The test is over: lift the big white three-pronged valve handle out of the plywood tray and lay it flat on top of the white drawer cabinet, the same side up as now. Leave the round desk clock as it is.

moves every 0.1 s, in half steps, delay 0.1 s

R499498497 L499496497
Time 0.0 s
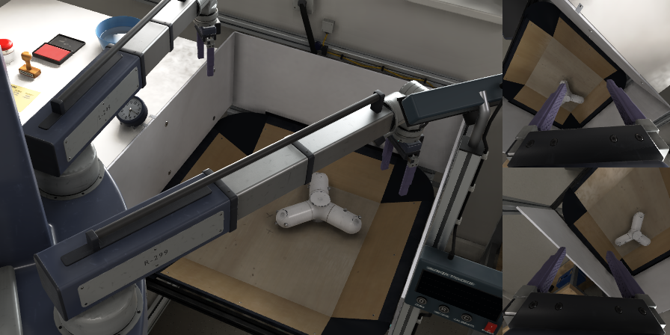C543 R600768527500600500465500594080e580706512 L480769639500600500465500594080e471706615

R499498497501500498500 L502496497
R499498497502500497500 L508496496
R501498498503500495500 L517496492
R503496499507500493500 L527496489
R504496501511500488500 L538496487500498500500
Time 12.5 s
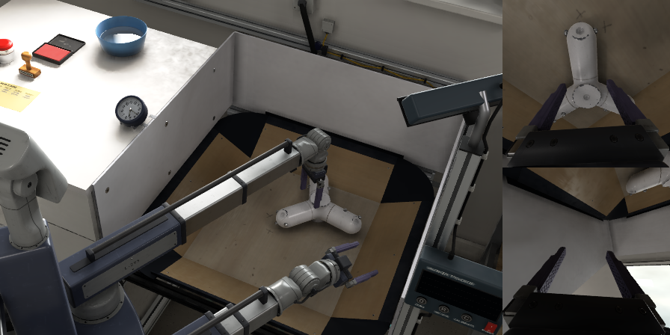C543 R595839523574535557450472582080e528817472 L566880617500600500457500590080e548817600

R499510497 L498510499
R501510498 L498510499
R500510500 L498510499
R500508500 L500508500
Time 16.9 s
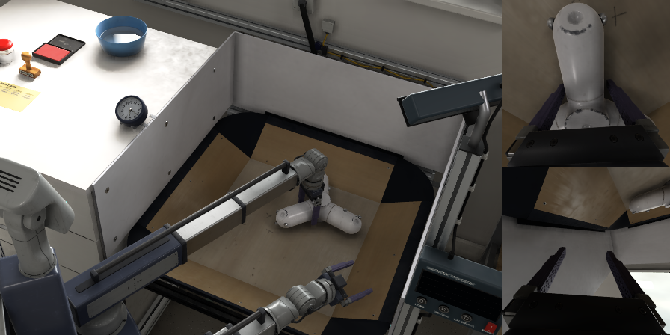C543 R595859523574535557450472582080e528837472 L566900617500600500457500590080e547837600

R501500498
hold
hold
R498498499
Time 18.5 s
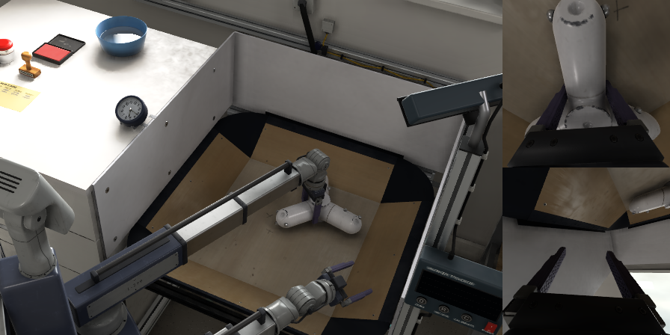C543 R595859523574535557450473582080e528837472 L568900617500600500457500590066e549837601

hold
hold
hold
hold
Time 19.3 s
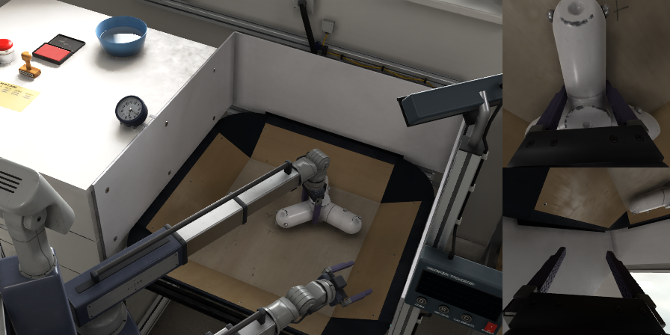C543 R595859523574535557450473582080e528837472 L568900617500600500457500590066e549837601

R499470497e500474500 L500470500e501474498
R499454497e500460500 L499454497e499460497
R499442497e500452500 L499440497e499452497
R500434500e498450499 L499430497e499450497
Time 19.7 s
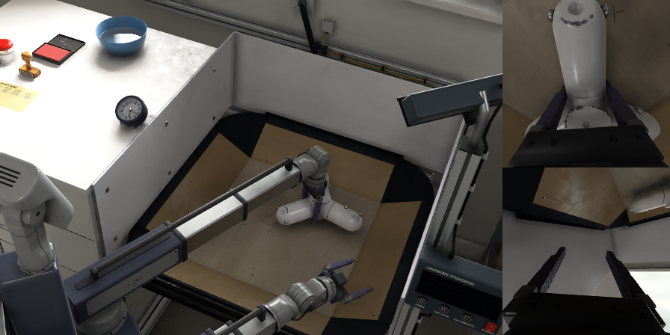C543 R595853523574534557450473582080e528830472 L568895617500600500457500590066e549830601

R500436500e498452499 L500432500e498452499
R498442499e500452500 L500434500e498452499
R498444499e498452499 L500432500e498452499
R499444497e498452499 L498432499e498452499
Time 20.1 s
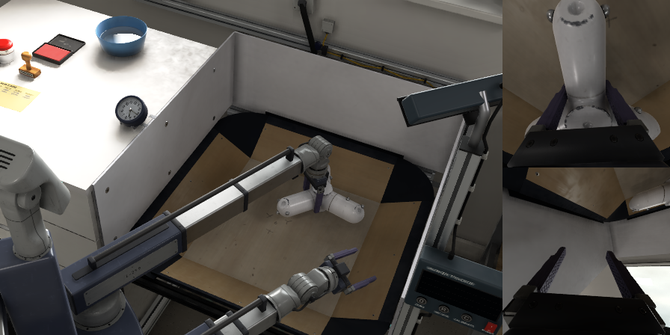C543 R595842523575533558449472582080e528820472 L568885617500600500457500590066e549820601

R499442497e500452500 L498432499e498452499
R499442497e498452499 L499432497e498452499
R498444499e500452500 L501434498e499452497
R498446499e500452500 L501434498501500498500e499452497
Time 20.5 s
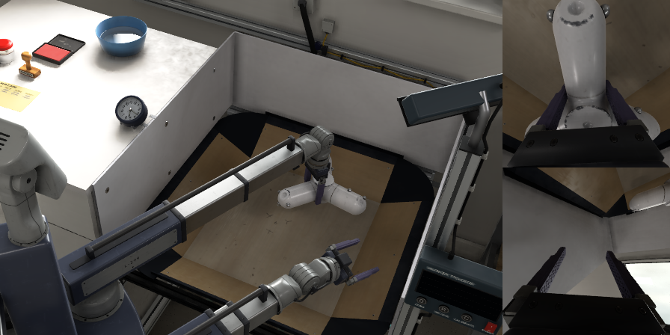C543 R595832523575533558449472582080e528810472 L568875617500600500457500590066e549810601

R498452499e502452501 L498442499e498452499
R499462497e502460501 L498454499e498460499
L498472499
hold
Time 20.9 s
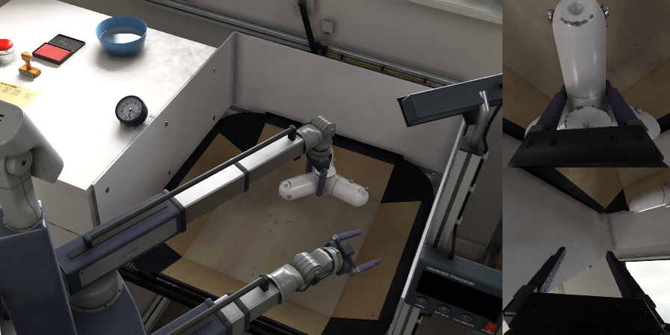C543 R595824523574535557450473582080e528802472 L568865617500600500457500590066e549802601

hold
hold
R498496499
hold
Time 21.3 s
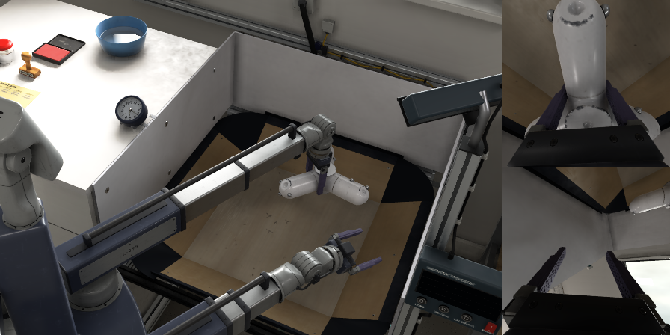C543 R595824523574535557450473582080e528803472 L568866617500600500457500590066e549803601

R498496499
R498492499 L501492498
R499486497 L501484498
R499478497e500482500 L499476497e500482500
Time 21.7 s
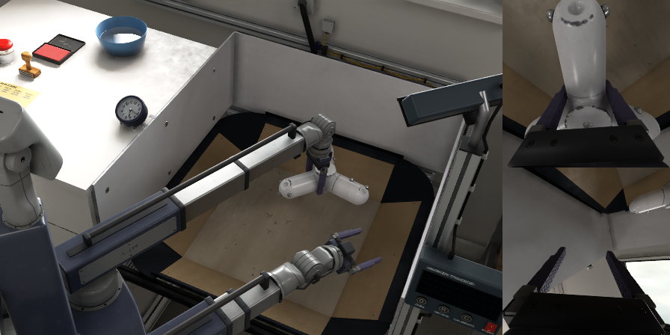C543 R595824523574535557450473582080e528801472 L568865617500600500457500590066e549801601

R499470497e500476500 L498470499e498476499
R498464499e500468500 L498462499e500468500
R498456499e500462500 L500456500e500462500
R498450499e500456500 L498448499e500456500
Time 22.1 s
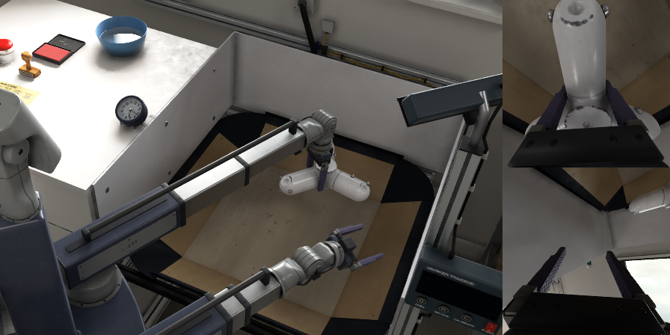C543 R595818523574535557450473582080e528795472 L568859617500600500457500590066e549795601

R499444497e498452499 L498442499e500452500
R499438497e498452499 L498436499e500452500
R499436497e497452498 L499432497e500452500
R498438499e498452499 L501432498e501452498
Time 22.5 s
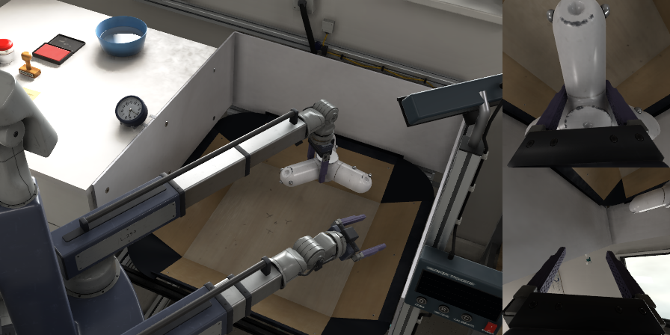C543 R595808523575534558449472582080e528785472 L568850617500600500457500590066e549785601

R498442499e498452499 L499434497e501452498
R498442499e498452499 L500432500e500452500
R499442497e500452500 L498432499e500452500
R499444497e500452500 L498432499e500452500
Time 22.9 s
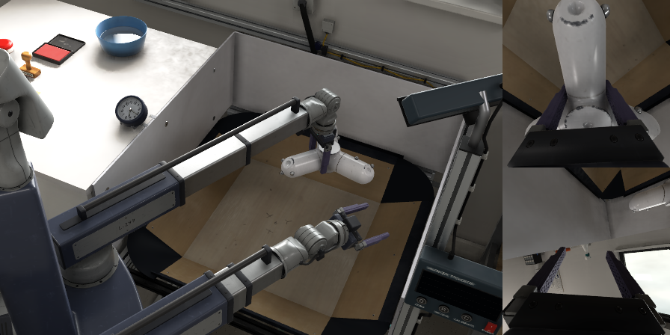C543 R595797523575533558449472582080e528775472 L568840617500600500457500590066e549775601

R499444497e500452500 L499434497e498452499
R498444499e500452500 L499434497e500452500
R498444499e498452499 L499434497e500452500
R498442499e498452499 L498432499e500452500
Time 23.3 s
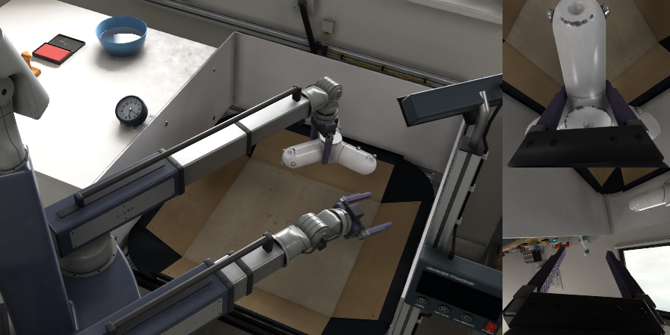C543 R595787523575533558449472582080e528765472 L568830617500600500457500590066e549765601

R499442497e498452499 L498432499e500452500
R499442497e498452499 L500432500e500452500
R499440497e498452499 L499430497e500452500
R498444496e498452499 L499434497e500452500
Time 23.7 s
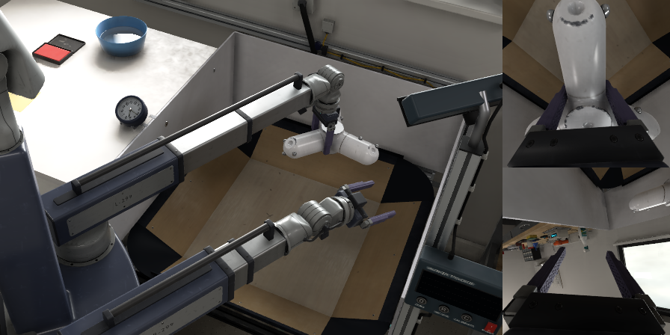C543 R595777523575533558449472582080e528755472 L568820617500600500457500590066e549755601

R498444496e498452499 L499432497e500452500
R498444499e500452500 L498432499e500452500
R498442499e500452500 L498432499e500452500
R498442499e500452500 L498432499e500452500
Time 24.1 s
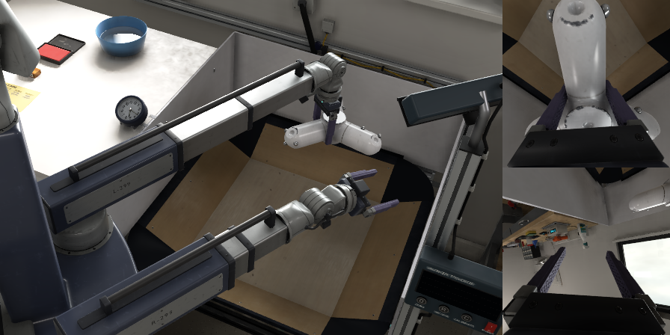C543 R595767523575533558449472582080e528745472 L568810617500600500457500590066e549745601

R499442497e498452499 L499432497e500452500
R499442497e500452500 L499432497e500452500
R499444497e500452500 L499434497e500452500
R498442496e498452499 L498432499e500452500
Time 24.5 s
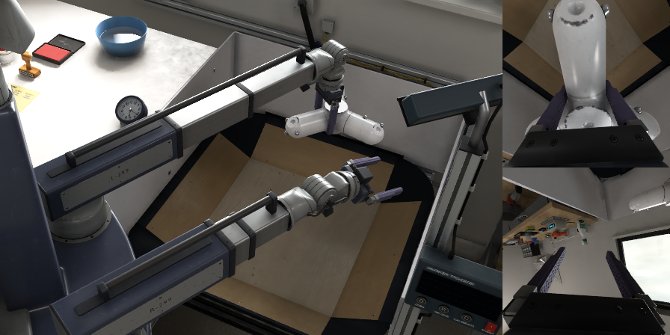C543 R595757523575533558449472582080e528735472 L568800617500600500457500590066e549735601

R498444499e500452500 L498432499e500452500
R498442499e500452500 L498432499e500452500
R498444499e500452500 L499432497e500452500
R498444496e498452499 L499434497e501452498
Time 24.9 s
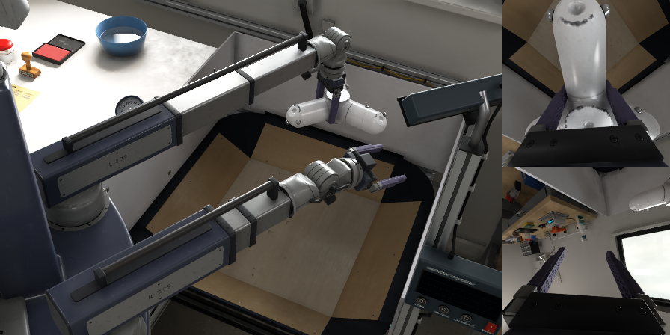C543 R595747524575533558449472582080e528725472 L568790617500600500457500590066e549725601

R498444496e498452499 L499432497e501452498
R499444497e500452500 L499434497e500452500
R499442497e500452500 L498432499e500452500
R499442497e500452500 L498432499e500452500
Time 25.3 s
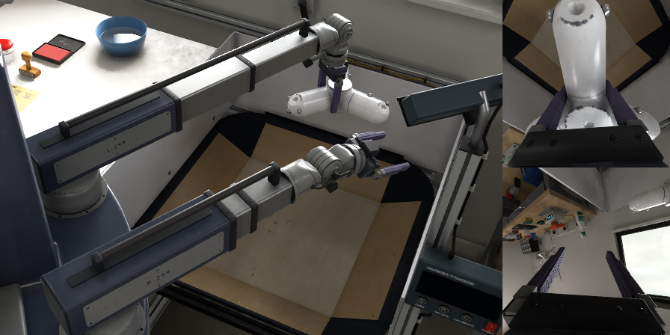C543 R595737523575533558449472582080e528715472 L568780617500600500457500590066e549715601

R498446496e500452500 L498436499e500452500
R498452499e502452501 L499442497e500452500
R498458499e502456501 L499450497e501456498
R498468499e502468501 L499462497e501468498
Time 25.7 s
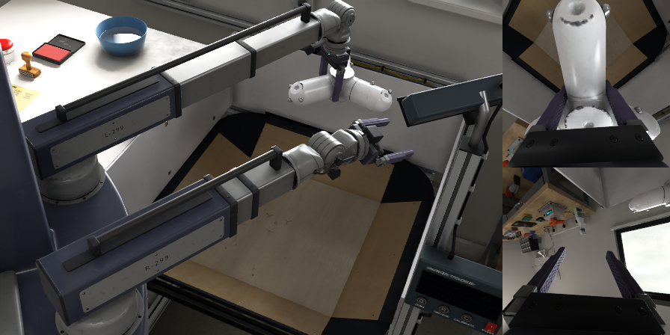C543 R595728523574534557449472582080e528705472 L568770617500600500457500590066e549705601

R498478496e500480500 L499474497e500480500
R499486497 L498484499
hold
hold
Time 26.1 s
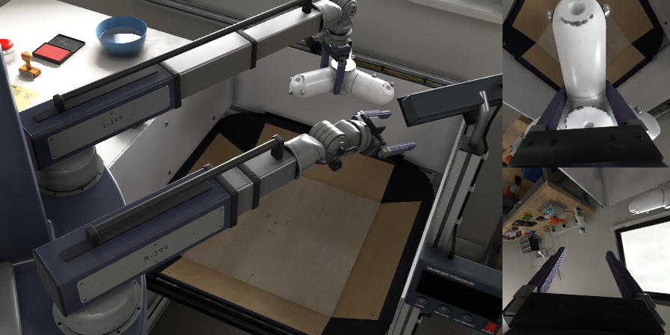C543 R595724523574535557450473582080e528702472 L568765617500600500457500590066e549702601

hold
L498496499
L494496501501498498500
L488496507
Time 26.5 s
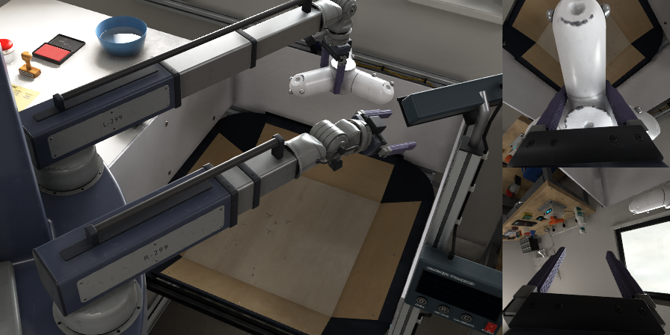C543 R595724523574535557450473582080e528702472 L568765617500600500457500590066e549702601

L483496511
L479496517500498500500
L475496519
L469496525500496500500
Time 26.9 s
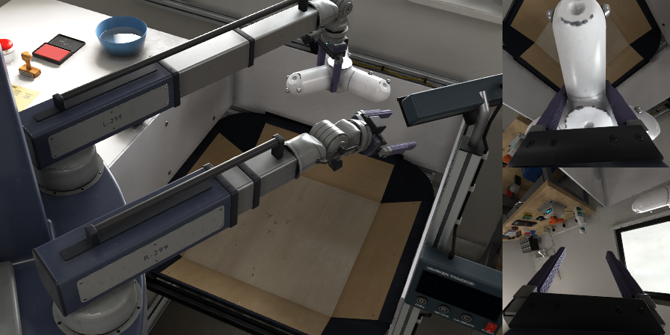C543 R595724523574535557450473582080e528702472 L565765620500600500455500589066e546702604

L463496526501496498500
L458496530501496498500
L456496531501496498500
L451496534500494500500
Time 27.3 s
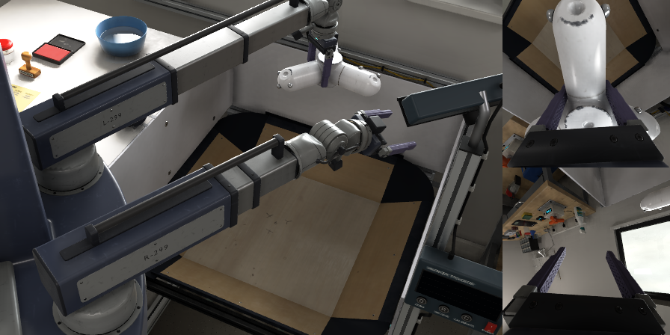C543 R595724523574535557450473582080e528702472 L557765626500600500453500588066e538702609

L447496537502494501500
L442496541502494501500
L437496540501494498500
L436496539501494498500
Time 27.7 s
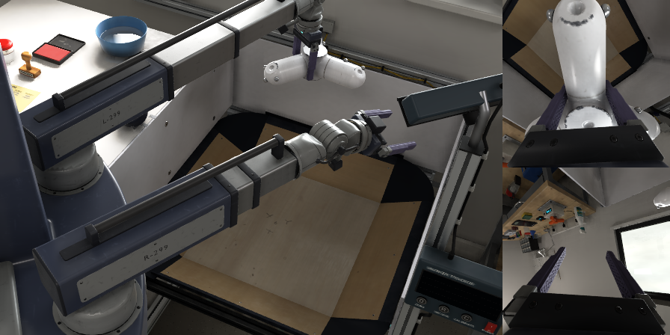C543 R595724524574535557450473582080e528702472 L547765634500600500449500586066e529702616

L434496538501494498500
L431496538500492500500
L428496539500492500500
L426496539502492501500
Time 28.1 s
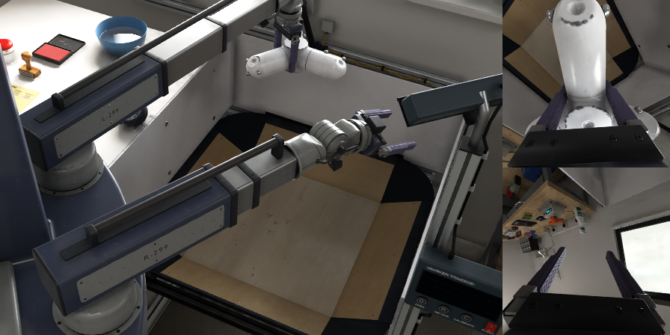C543 R595724524574535557450473582080e528702472 L534765642500600500445500584066e517702623

L424496538503492499500
L423496536501492498500
L422496534501492498500
L422496534500492500500
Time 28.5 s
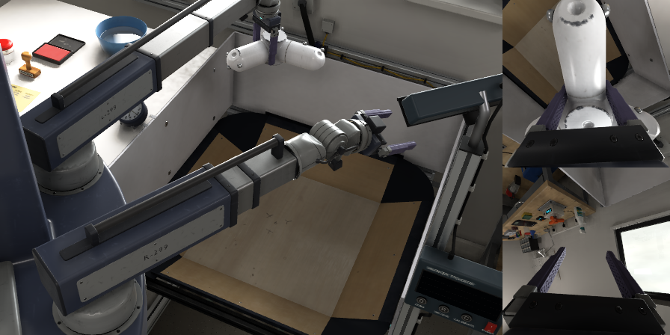C543 R595724524574535557450473582080e528702472 L518765650500600500441500581066e503702629

L419496535502492501500
L415496530502492501500
L413496526501490498500
L412496523501490498500
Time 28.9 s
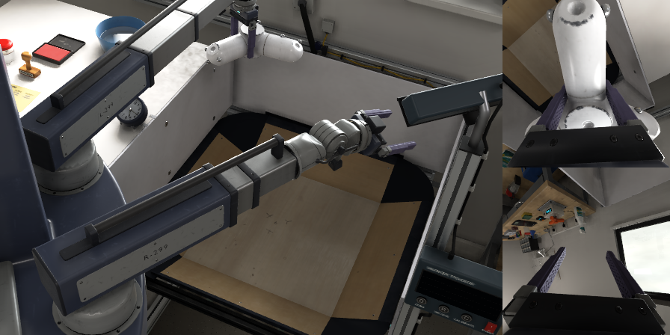C543 R595724524574535557450473582080e528702472 L502765657500600500436500577066e489702634

L413496522500490500500
L416496518502492501500
L415496516502492501500
L415496513503490499500
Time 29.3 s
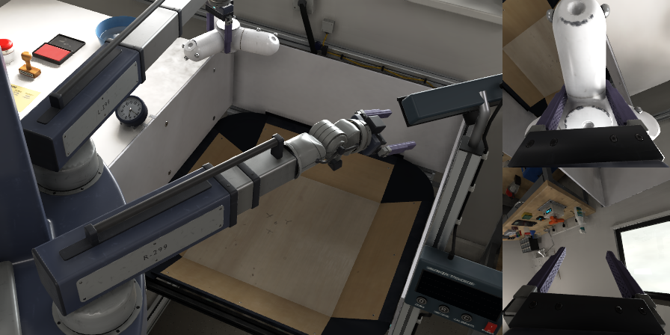C543 R595724524574535557450473582080e528702472 L485765661500600500432500573066e474702638

L415496508500490500500
L416496504500490500500
L417496502500492500500
L415496498501492498500
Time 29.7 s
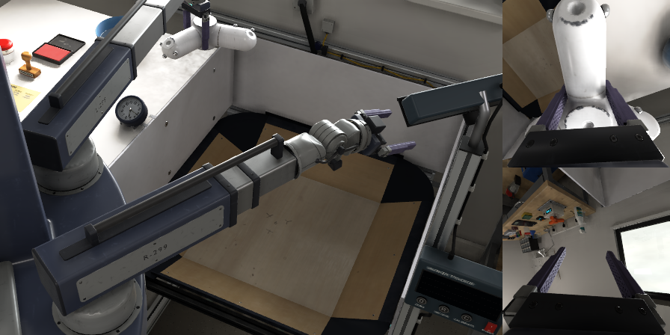C543 R595724524574535557450473582080e528702472 L468765663500600500427500568066e460702639

L415496494501490498500
L417496491502490501500
L420496490502492501500
L418496489502492501500
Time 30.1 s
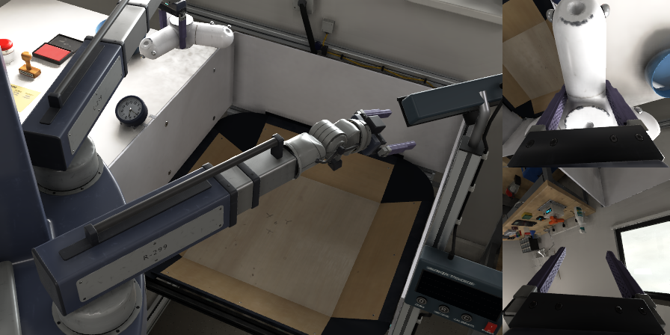C543 R595724524574535557450473582080e528702472 L451765662500600500423500563066e445702637

L420496487500492500500
L422496484500492500500
L425496483500492500500
L427496480502492501500
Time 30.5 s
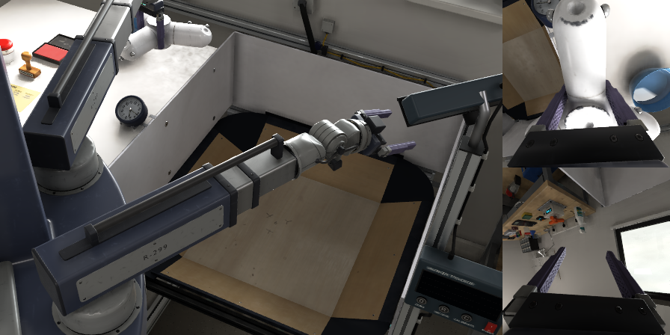C543 R595724524574535557450473582080e528702472 L436765660500600500419500559066e432702634

L430496480502492501500
L431496478501492498500
L435496478501492498500
R499498497 L439496476500494500500
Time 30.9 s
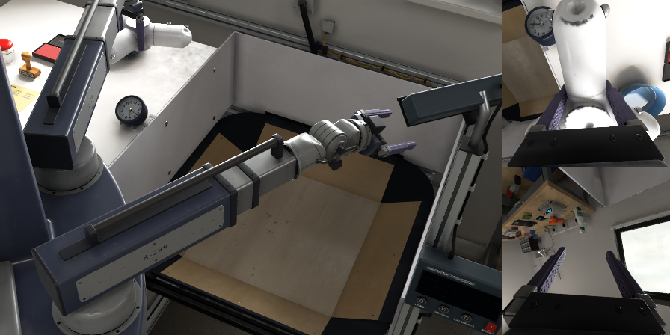C543 R595724523574535557450473582080e528702472 L421765656500600500416500555066e420702630

L442496476502494501500
L445496475502494501500
L447496475500494500500
L452496475500494500500
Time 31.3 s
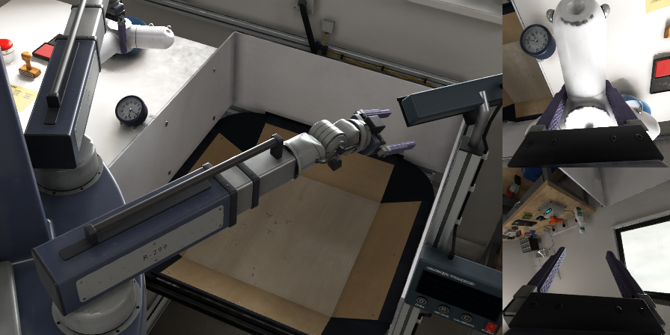C543 R595724523574535557450473582080e528702472 L410765652500600501414499551066e410702626

L455496477
L459496478502496501500
L466496480500496500500
L470496480500496500500
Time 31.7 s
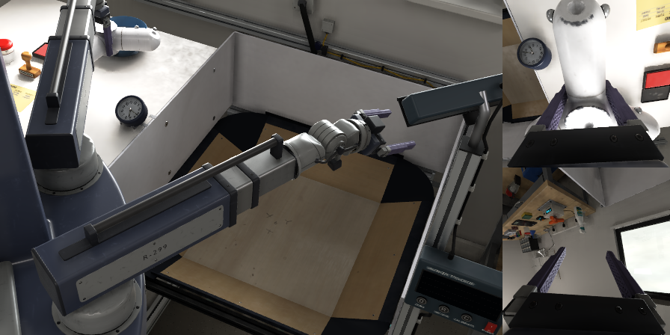C543 R594724524574535557450473582080e528702472 L401765648500600500412499548066e404702622

L473496482
L479496484503498499500
L483496486
L489496491500498500500
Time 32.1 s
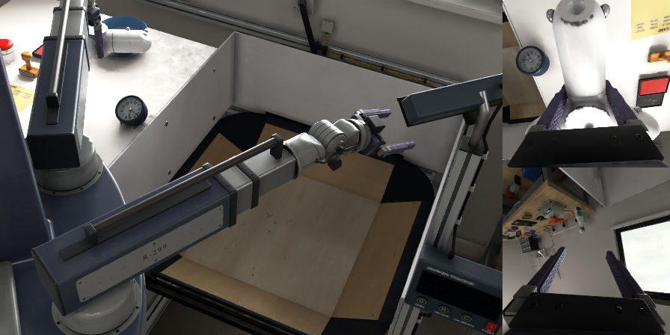C543 R594724524574535557450473582080e528702472 L396765645500600501412500547066e399702619

L494496494500498500500
hold
L499496497
hold
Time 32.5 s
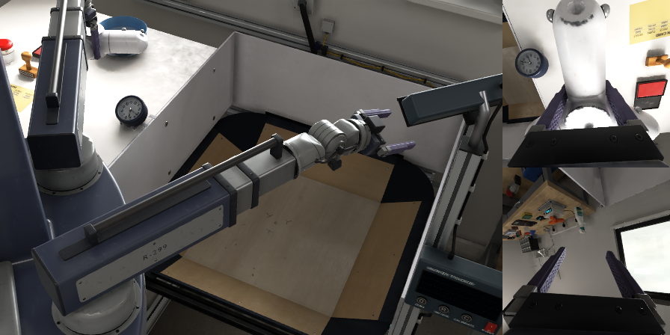C543 R594724524574535557450473582080e528702472 L395765644500600500411500546066e399702619

hold
R502502497 L501500498
R502512497e500516500 L501510498e500516500
R502528497e500530500 L501526498e500530500
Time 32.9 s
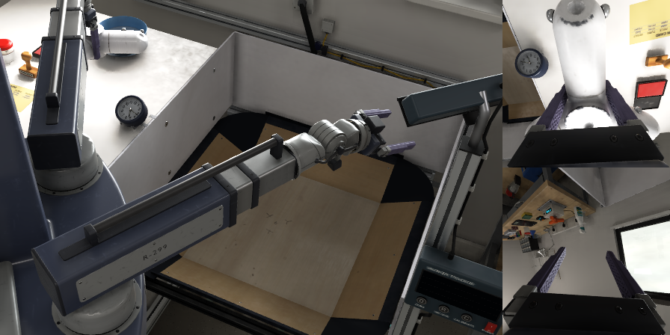C543 R595724523574535557450473582080e528703472 L394766644500600500411500546066e399703619

R501544498e500542500 L502542497e500542500
R501556498e501548503 L502554497e500548500
R499558497e502548501 L502556497e500548500
R501556496e502548501 L501556498e499548502
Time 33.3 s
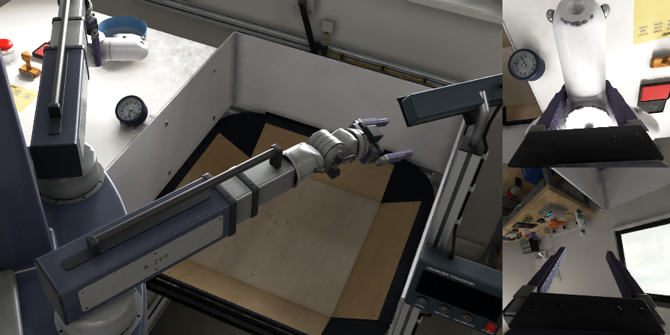C543 R595733524574536557450473582080e529712472 L395774644500600500411500546066e399712619

R501554496e500548500 L501556498e499548502
R502552497e502548501 L501556498e499548502
R501554498e502548501 L501556498e500548500
R501552498e502548501 L501556498e500548500
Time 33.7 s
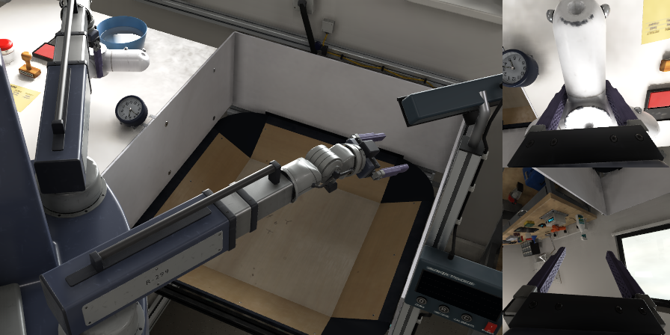C543 R595744523574536557450473582080e529722472 L395784644500600500411500546066e399722619

R501550498e500548500 L501554498e500548500
R502544497e498548499 L501548498e500548500
R502532497e497542498 L501536498e500542500
Re498522499 Le500522500
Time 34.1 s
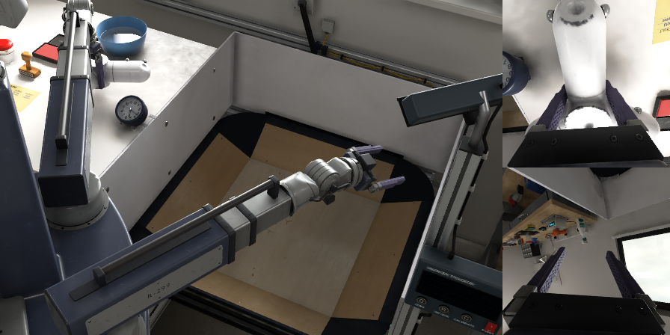C543 R595753523574535557450473582080e528732472 L395794644500600500411500546066e399732619

hold
hold
hold
hold
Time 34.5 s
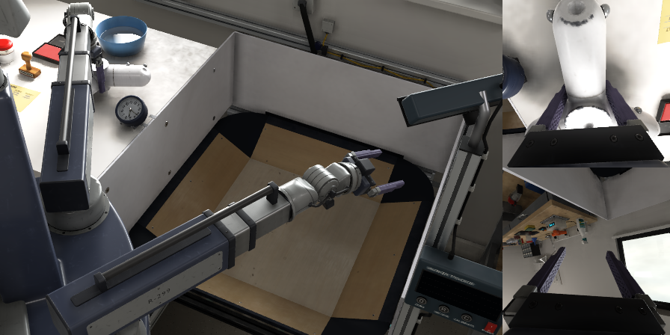C543 R595754523574535557450473582080e528732472 L395795644500600500411500546066e399732619

hold
R499500497
R499502497 L499498497
R501504498 L501500498
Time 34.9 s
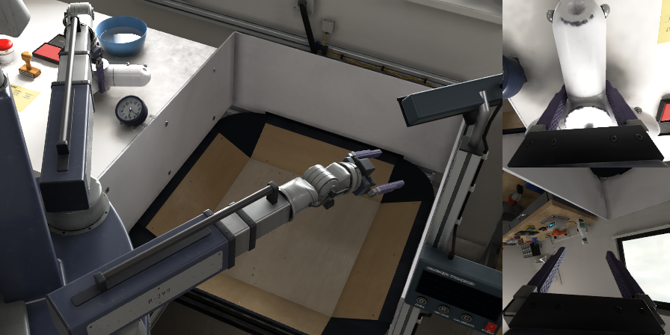C543 R595754523574535557450473582080e528732472 L395795644500600500411500546066e399732619

R501506498 L501504498
R501506498 L501504498
R501506498 L501504498
R502508497e500510500 L501504498e500510500
